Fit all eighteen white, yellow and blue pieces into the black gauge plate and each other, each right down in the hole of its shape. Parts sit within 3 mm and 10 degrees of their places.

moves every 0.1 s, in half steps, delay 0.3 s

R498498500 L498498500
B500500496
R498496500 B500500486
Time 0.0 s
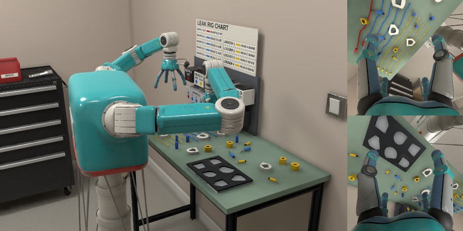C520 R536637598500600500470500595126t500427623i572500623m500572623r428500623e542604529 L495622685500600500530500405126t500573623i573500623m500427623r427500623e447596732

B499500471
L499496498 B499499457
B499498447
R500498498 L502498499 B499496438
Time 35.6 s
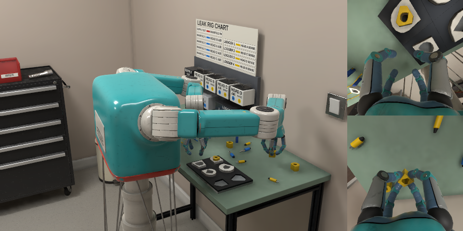C520 R593671598501600500543499590018t500484622i517500623m500516623r484500622e571612527 L520672615503600507555504416052t500533623i533500623m500467623r468500623e513622687

R373498456500494502500 L471496617500480500500
R372498460500494502500 L471498617498480500500
R373496465500492502500 L469500618498482500500
R381494466500492502500 L469500618498482500500
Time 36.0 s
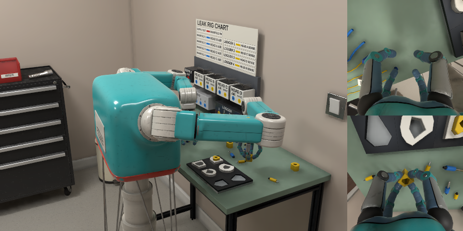C520 R567672589501600500538499592018t500485622i517500623m500516623r484500622e571613516 L514672641503600506566503425052t500533623i533500623m500467623r467500623e492619711

R395494468500492500500 L469496616498482501500
R420496474 L469494618498482501500
R454500485498496501500e501498513 L473496619500482500500
R481504493e501500506 L472496621500480500500
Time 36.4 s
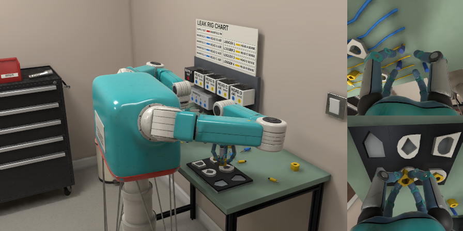C520 R541671582500600500533499594018t500485622i517500623m500516623r484500622e571616516 L507673667502600504576501435052t500533623i533500623m500467623r467500623e463610726

R494506499 L474494621498480500500
R498508500 L472494623498482500500
L470498622498482501500
R500498500 L470500622498482501500
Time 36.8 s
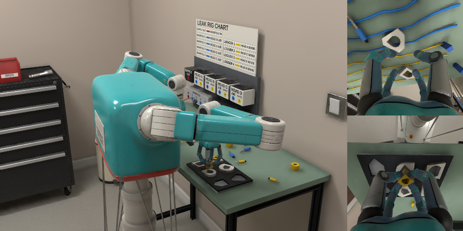C520 R532672579500600500531500595018t500485622i517500623m500516623r484500622e571616518 L502673693501600503585501447052t500533623i533500623m500467623r467500623e439597727

L469500618500482500500
L472500604500482500500
L477498585500484500500
R500498500 L484502556500488500500
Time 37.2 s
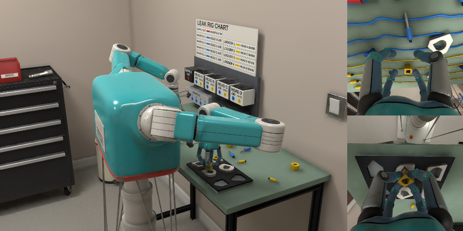C520 R532673579500600500531500595018t500485622i517500623m500516623r484500622e571617518 L496673720500600501591500459052t500533623i533500623m500467623r467500623e428590724

L493506527
L498508508500498500500
L498506500
L499502498
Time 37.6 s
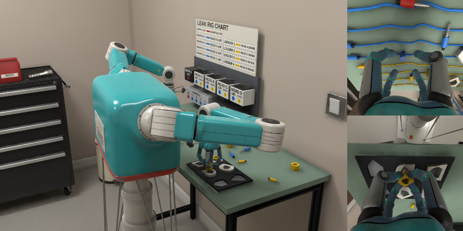C520 R532673579500600500531500595018t500485622i517500623m500516623r484500622e571617518 L492674736500600500595500468052t500533623i533500623m500467623r467500623e427590724

hold
hold
R500502500 L499496498500520500500t500496500i496500500m500504500r504500500
R500510498500502502500i478500487m501479488r520500489 L499496496500538500500t500488500i488500500m500512500r511500500
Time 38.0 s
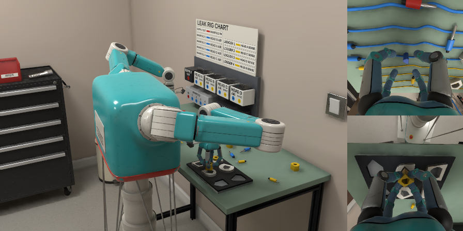C520 R532673579500600500531500595018t500485622i517500623m500516623r484500622e571617518 L492675736500600500595500469052t500533623i533500623m500467623r467500623e427590724

R500512498 L498502493500538500500t500488500r511500500
R502510500 L498508493500530500500t500498499i497500499m500503499r503500499
R500508502 L499512498500518500500t500493497i489500496m500511496r511500496
R498508500 L500512500t500499500i498500500m500502500r501500500
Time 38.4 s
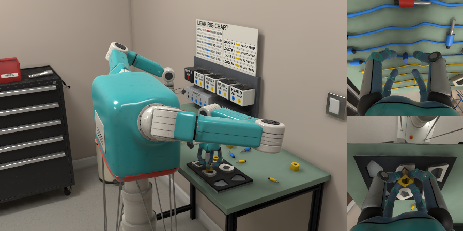C520 R532675579499600499532501595018t500485622i517500623m500516623r484500622e571618518 L492675736500600500588500453040t500526623i528500623m500472623r472500623e427591724

L500506500t500492498i490500497m500510497r509500497
L498500500t500489496i486500494m500514494r514500494
L498498500t500501501i501500501m500499501r500500501
Lt500501501i500500501m500500501r500500501
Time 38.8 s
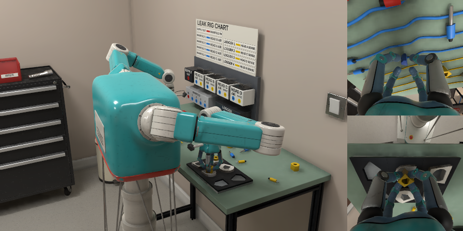C520 R532678579499600499532501595018t500485622i517500623m500516623r484500622e570620518 L492679735500600500582500443027t500520622i520500622m500480622r480500621e428592724

Lt500507504i509500505m500491505r492500505
Lt500503502
R500498500t500510495i483500491m501484492r515500493 Lt500507501i508500502m500492502r492500502
R500500500t500503499i494500498m500494498r505500498 L498492500t500509500i509500500m500491500r491500500
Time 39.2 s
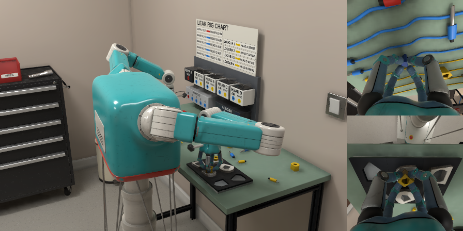C520 R532678579499600499532501595018t500485622i517500623m500516623r484500622e570620518 L492679735500600500582500443020t500517622i516500621m500484621r484500621e428592724

R500502498t500499500i501500500m500501500r499500500 L499486498500502500500r492500500
R500502498t500498500i502500500m500502500r498500500 L497482489500508500500
R500500500t500497499i503500499m500503499r497500499 L495482472500518500500m500497500
R498498500t500496500i503500500m500503500r496500500 L486488439500538500500
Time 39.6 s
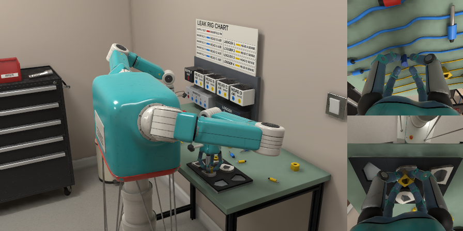C520 R533678579499600499532501595019t500484623i517500623m500516623r483500623e570620517 L492678735500600500582500443036t500525623i524500623m500476623r476500623e428592724

R498496500t500497500i503500500m500503500r497500500 L480494406500558500500
R498488500m500504500 L477496393500566500500
R500482498t500499500 L479498400500564500500
R513478489t500499500i501500500r499500500 L485502428500548500500
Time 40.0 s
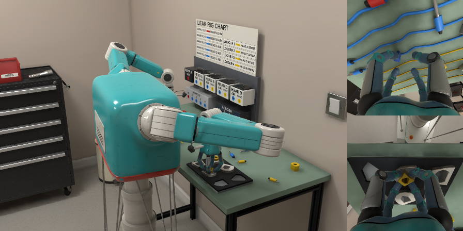C520 R533679579499600499532501595026t500480622i520500623m500519623r480500622e570620517 L490676726500600500568500427043t500528623i528500623m500472623r472500623e425588723

R529478476t500498500i501500500r498500500 L492506459500528500500
R552476457t500498501 L497504481498512500500
R572474442 L498502493498504501500
R582470427 L498500500
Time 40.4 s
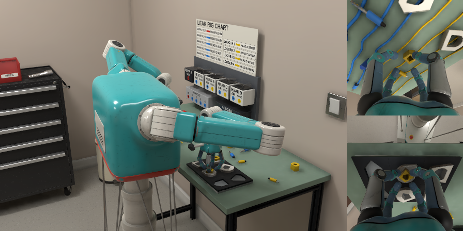C520 R535676577499600499532501595031t500479622i522500623m500522623r478500623e571617513 L486677708500600501534501406043t500528623i528500623m500472623r472500623e425587722

R585468424500500498500
R587468424
R586470426
R582472434
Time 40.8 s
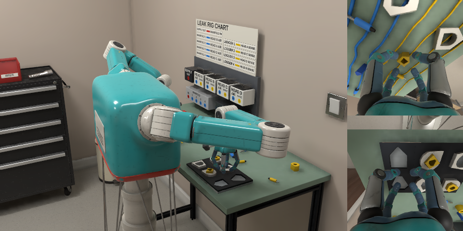C520 R550670564499600500532501595033t500477623i523500623m500523623r477500623e567609491 L486678706500600500530500405043t500528623i528500623m500472623r472500623e425588723

R571476445
R548480462
R526488478
R509494490
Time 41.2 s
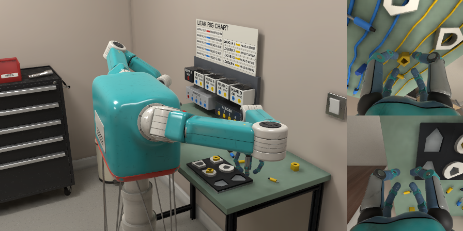C520 R568665548500600500532500595033t500477623i523500623m500523623r477500623e559602476 L486678706500600500530500405043t500528623i528500623m500472623r472500623e425588723

hold
R498496500
hold
hold
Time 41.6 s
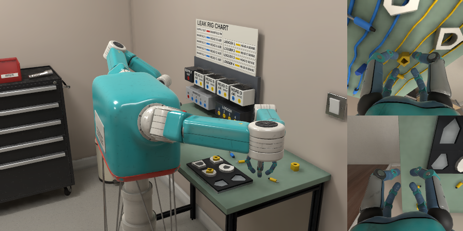C520 R574663544500600500532500595033t500477623i523500623m500523623r477500623e558601474 L486678706500600500530500405043t500528623i528500623m500472623r472500623e425588723

R501498502500498500500t500493500i507500500m500507501r493500501 L500508500500498498500t500495500i496500500m500504500r505500500
R506498508500496498500 L502518500
R518502519500490498500m500506500 L500518500500498500500t500495500i496500500m500504500r505500500
R528504529500484500500r497500500e520508530 L500510500t500495500i496500500m500504500r505500500
R537508536500482500500e523508539 L500504500t500495500i496500500m500504500r505500500
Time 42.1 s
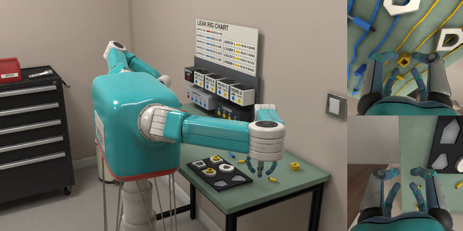C520 R574663545500600500530500595041t500472623i527500623m500527623r473500623e558602475 L486680706500600500531500405037t500525623i526500623m500474623r475500623e426589723

R541508541502482499500m500501500 Lt500495500i496500500m500504500r505500500
R543510543502480499500 Lt500495500i496500500m500505500r505500500
R545508544500480498500 Lt500500499i496500500m500499500r505500500
R545508544500480498500 Lt500501500i496500500r505500500
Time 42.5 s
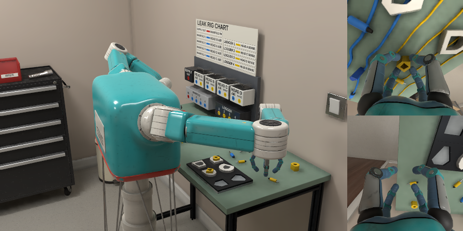C520 R582665552500600500518500598046t500470623i530500623m500529623r470500623e563604483 L486682706500600500532500405028t500520623i521500623m500478623r480500623e426591724

R543508543500480498500 L498494500i495500500m500500499r501500499
R543506543500482498500 L499480498i498500500
R545506544500482498500 L501464496t500494497i492500496m500510496r510500495
R545506544501480496500 L505452495t500489495i485500492m500516493r517500492
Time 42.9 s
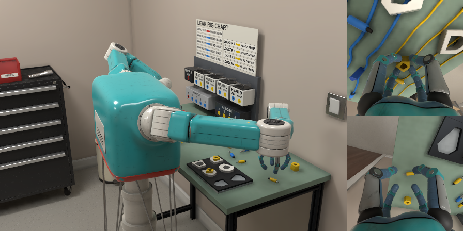C520 R592668562501600501503499600046t500470623i530500623m500530623r470500623e567608493 L486682706500600500532500405030t500520623i518500623m500477623r483500624e426591724

R543508543501480496500 L509450488500504500500t500488494i484500491m500517492r518500491
R541506543500480498500 L525460465500510500500t500490495i485500492m500516493r517500492
R541506543500480498500 L543476441500516500500e549532520
R542508545500482498500 L561488418500522500500
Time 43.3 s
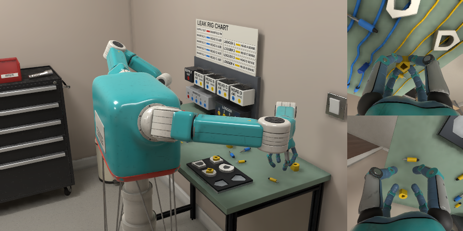C520 R602670571502600501488499599046t500470623i530500623m500530623r470500623e570610505 L487673705500600500531500405025t500518622i516500623m500480622r484500623e425587722

R544508546500482498500 L569494402500524500500
R544508546500480498500 L572498392500524500500
R542506545501480496500 L570498390500524500500
R534506537501484496500 L568498389500524500500e647562479
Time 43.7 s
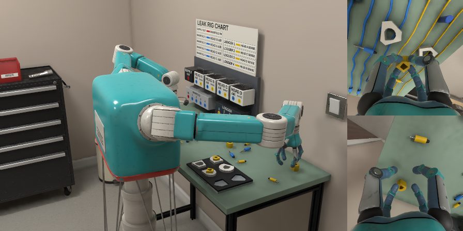C520 R612673581502600502474499597046t500470623i530500623m500530623r470500623e571612520 L499670688500600500516500401025t500518622i516500622m500480622r484500623e441598727

R527506525500486498500 L566496391500524500500
R515508514 L562496390498524500500
R505510505500496498500 L560496391499524498500
R500508500 L560496389500524498500
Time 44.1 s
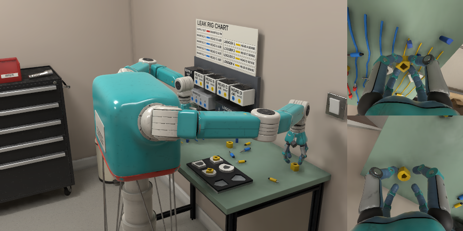C520 R620675589503600502461499592046t500470623i530500623m500530623r470500623e570614534 L514670664500600501498501400025t500518622i516500622m500480622r484500623e472612723

R500506500 L559498387500524500500
L555496386498524500500
L553496385498524500500
L554496381500524498500t500489495i483500491m501517492r519500490
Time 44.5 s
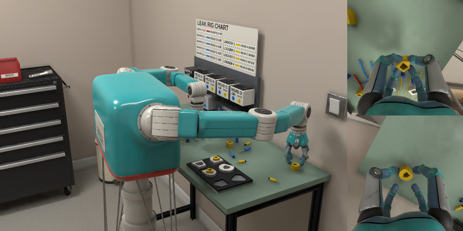C520 R621677590504600503460499592046t500470623i530500623m500530623r470500623e569615537 L527670640500600500480500402025t500518622i517500622m500480622r484500623e498618706

L555498378500524498500t500490496i484500492m501516493r518500491
L550498380498524500500t500489495i482500490m501519491r520500489
L545498383498524500500t500487494i480500489m501521490r522500487
L540498395499522498500t500486493i479500488m501522489r523500486
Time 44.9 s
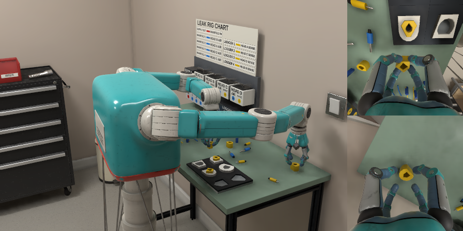C520 R621677590504600503460499592046t500470623i530500623m500530623r470500623e569615537 L539670614500600501463500407025t500518622i517500623m500480622r485500623e516619682

L533498409500520498500m501521489
L521502439500514498500m501521489
L510506469499508498500
L502510490t500489494i482500490m501518491r519500489
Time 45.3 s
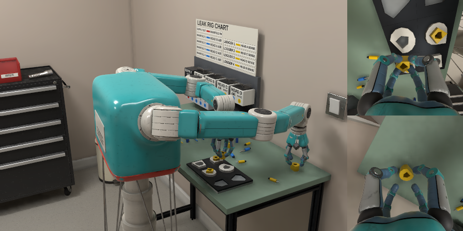C520 R621677590504600503460499592046t500470623i530500623m500530623r470500623e569615537 L548671591500600500448500415024t500517622i517500622m500480622r485500623e523617659

L499512498t500491496i485500493m501515493r516500491
L498508500500500500500m502515493
Lm502515493
Lm502515493
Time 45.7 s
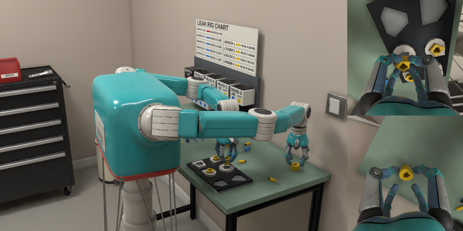C520 R621677590504600503460499592046t500470623i530500623m500530623r470500623e569615537 L550673587500600500445500417024t500518622i517500623m500480622r485500623e523618655

Lm502515493
Lm502515493
Lm502515493
R498498500 L498498500m502515493
R496504499500504500500 L499502498498502500500m502515493
R496510499500508500500 L499508498496502501500m502515493
R498514500500506500500 L498508500m503515493
